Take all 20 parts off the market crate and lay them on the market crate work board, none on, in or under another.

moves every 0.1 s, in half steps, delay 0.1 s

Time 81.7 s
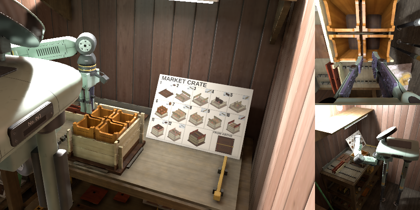C524 R440614487499600501466500406024e355575472

R562504419e562502556
R559508424e568502554
R552512436e565502548
R540514450e556508541
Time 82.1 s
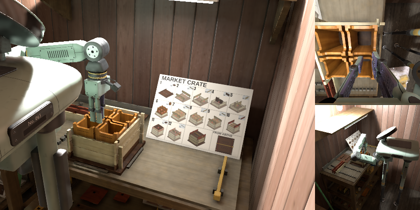C524 R453614470499600501466500406024e367575482

R526520467e540516535
R514522486e525520529
R507518495e515524524
R502512498e510522517
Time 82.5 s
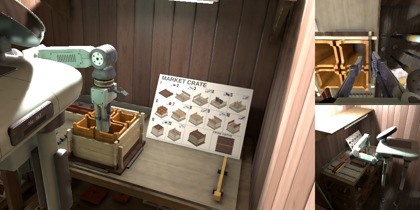C524 R459618463500600500466500406024e376577490

R500506500e505514511
Re502506504
hold
hold
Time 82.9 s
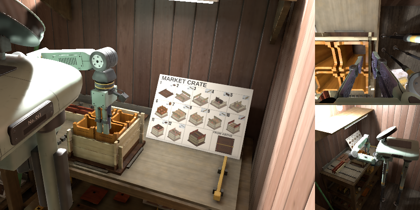C524 R459620463500600500466500406024e377580492

R502504500
R502510500500500500503
R502518502
R500522502
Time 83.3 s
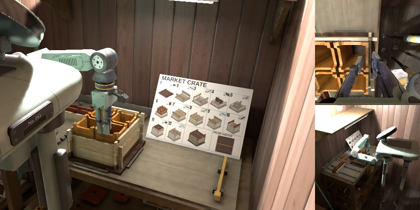C524 R460621463500600500466500406025e377580492

R500524500500500500495
R500524500500500500494
R502524502
R500524502
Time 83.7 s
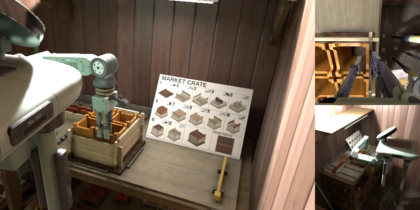C524 R460626463500600500466500406021e377582493

R500518502
R500512500
R500506500
hold
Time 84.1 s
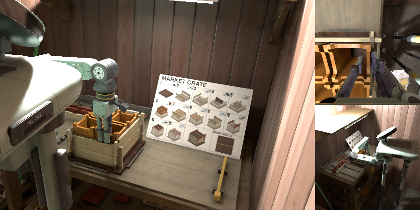C524 R460629463500600500466500406021e376583494

hold
R500500500500500500496
hold
R500502498500500500493
hold
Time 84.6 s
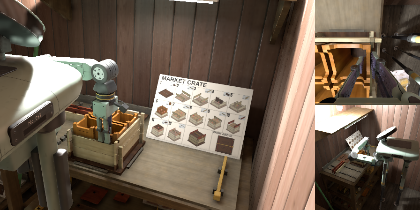C524 R460630463500600500466500406017e376584494

hold
hold
R500498500500500500486
hold
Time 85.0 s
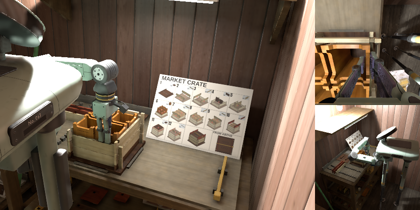C524 R460630463500600500466500406013e376583494

hold
hold
hold
hold
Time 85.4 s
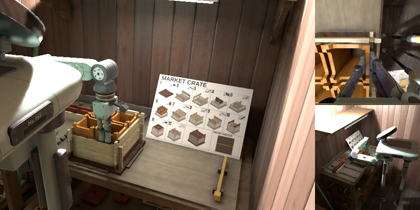C524 R460630463500600500466500406008e376583494

hold
hold
R500498500
R500496500
R500490500
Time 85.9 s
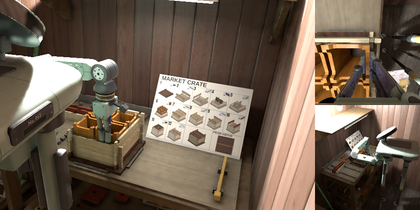C524 R460630463500600500466500406007e376583494

R500488498
R500486500
R500486500
R500488500
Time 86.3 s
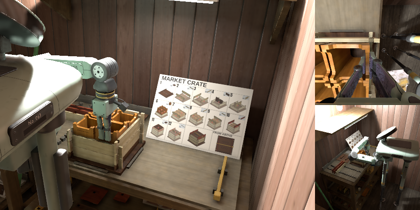C524 R460628463500600500466500406007e377583493

hold
R500496500
hold
R500498500502500500500
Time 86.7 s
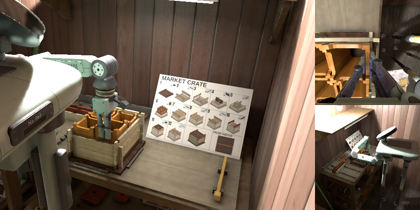C524 R460626463500600500466500406007e377582493

hold
hold
R500494500
R500488500
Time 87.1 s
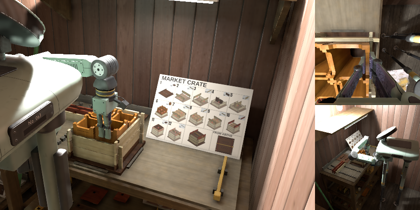C524 R460626463500600500466500406007e377582493

R500482500
R500478500
R500476500
R500476500
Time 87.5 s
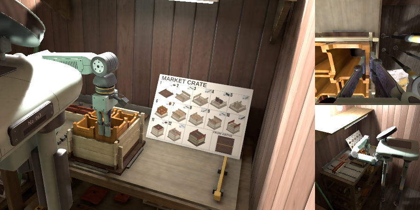C524 R460622463500600500466500406007e377580492

R498474500
R500474500
R500476500
R500478500
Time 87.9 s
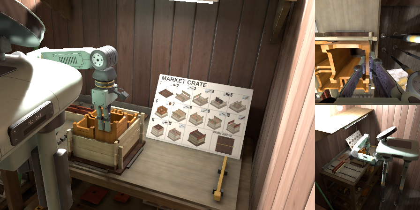C524 R460618463500600500466500406007e377579492

R500480500
R500484500
hold
hold
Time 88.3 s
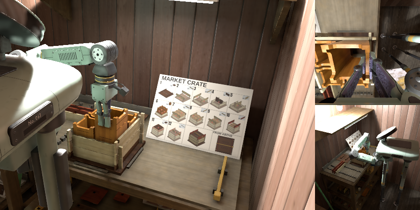C524 R460614463500600500466500406007e378577491

hold
hold
R500492500
R500486500
R500478500
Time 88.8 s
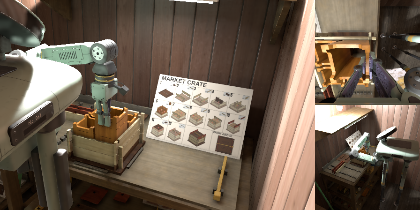C524 R460613463500600500466500406007e378577491

R500472500
R500468500
R500470500
R500470500
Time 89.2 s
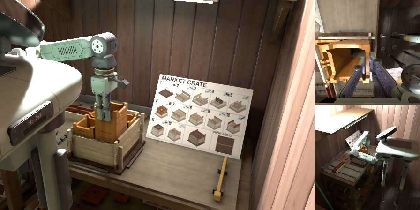C524 R460607463500600500466500406007e379575490

R502468500
R502468500
R500468500
R500468498
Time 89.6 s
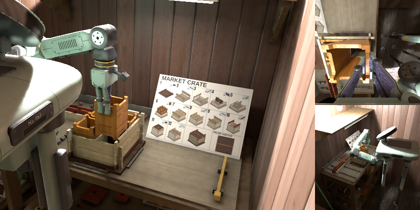C524 R460601463500600500466500406007e380573489

R500470498
R500476500
R500484500
R500490500
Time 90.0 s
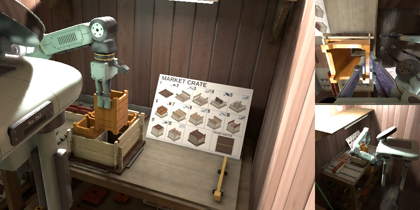C524 R460595463500600500466500406007e381570488

hold
hold
hold
R510500497
R523500493
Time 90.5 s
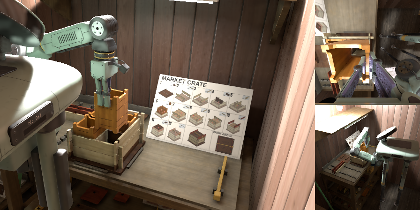C524 R460595463500600500466500406007e382570488

R544498489e542484505
R560498483e572496523
R579498477e603506534
R592500475e619512532
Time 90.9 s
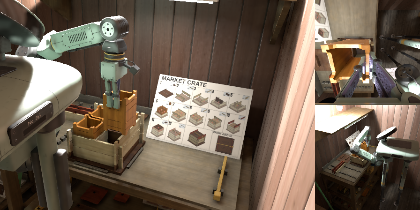C524 R473595459499600500466500406007e397568492

R596500473e615506518
R598502473e614508509
R599506481e608512505
R598512491e595508497
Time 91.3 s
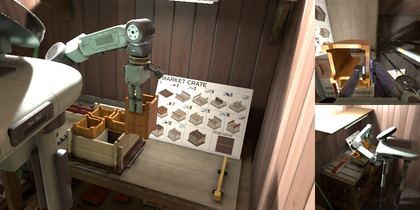C524 R493595454499600500466500406007e421570494

R594516503
R595520511
R596524519
R594526525
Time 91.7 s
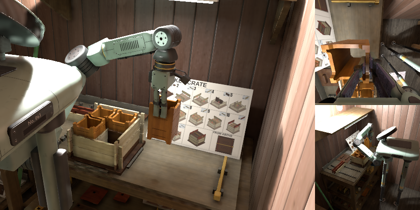C524 R510599456499600500466500406007e434570492

R594526525
R594528525
R588532524
R576538521
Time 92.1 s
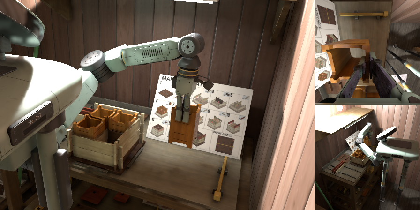C524 R530605461499600500466500406007e448573489

R558544517
R545550513
R529550509
R519546506
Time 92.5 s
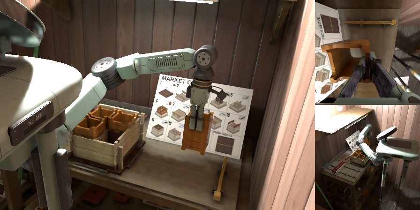C524 R541614464499600500466500406007e458578486

R512534503
R506520503
R502510500
hold
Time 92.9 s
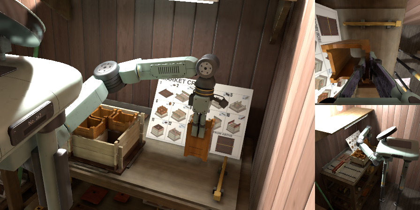C524 R544621464500600500466500406007e460582487

hold
hold
R500504502
R500512502
R500526502
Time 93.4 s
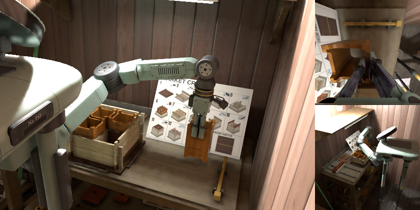C524 R544622464500600500466500406007e459582488

R500534500
R500534500
R500528500
R498520500
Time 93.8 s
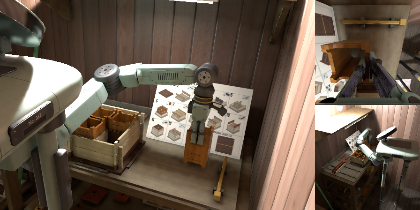C524 R544629465500600500466500406007e459585489

R500514502
R500510502
R500506500
hold
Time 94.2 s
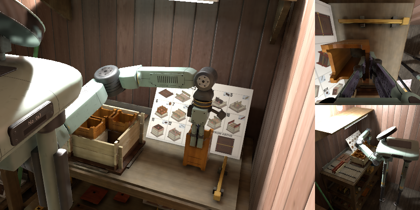C524 R544632465500600500466500406007e459587490

R498500500
hold
R500500500
R500500500500500500516
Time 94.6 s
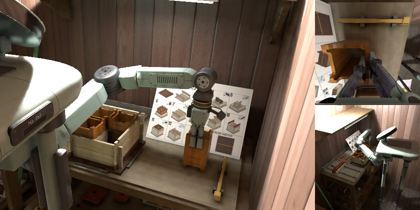C524 R543632465500600500466500406007e459587491

hold
hold
hold
hold
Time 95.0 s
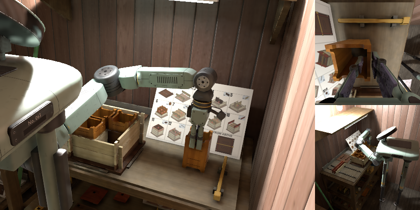C524 R543632465500600500466500406024e459587491

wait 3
R500494498
R500484498
R500470498
R500460502
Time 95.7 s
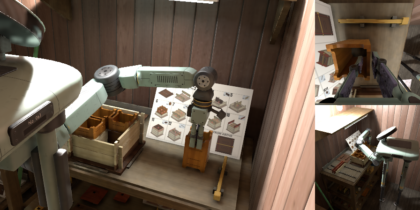C524 R543631464500600500466500406023e459586490

R491452505
R479452508
R458458513
R439468519
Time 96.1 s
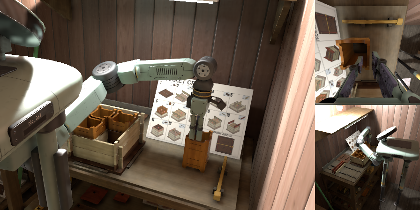C524 R541622465500600500466500406024e457582489

R421476525
R412482526
R406486527
R402488529
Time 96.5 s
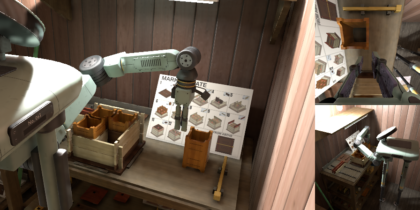C524 R526616470500600501466501406023e443579495

R404490531
R406490529
R404494529e411518518
R402498527e410522515
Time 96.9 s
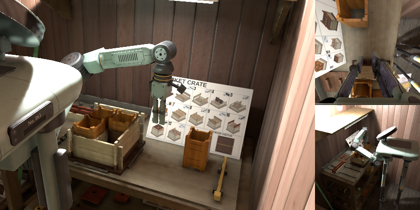C524 R506614476501600501466501406023e423579500

R402500527
R404500527
R406504527
R412508526e409516489
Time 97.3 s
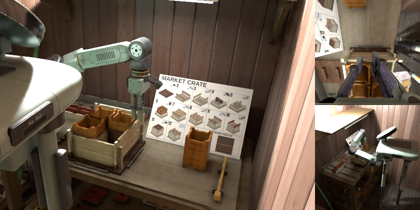C524 R485613481501600501466501406023e403583502

R427514522e416500480
R448518514e438500483
R469522508
R485522504
